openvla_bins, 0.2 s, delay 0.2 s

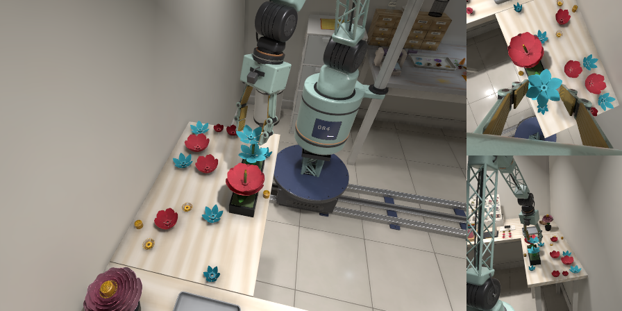R 63 -81 907, -15 80 58, -73 -48 48, 88. Base. Camera 788, 0 -71 -70

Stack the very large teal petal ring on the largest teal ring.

129 128 129 128 128 128 120 128 128 128
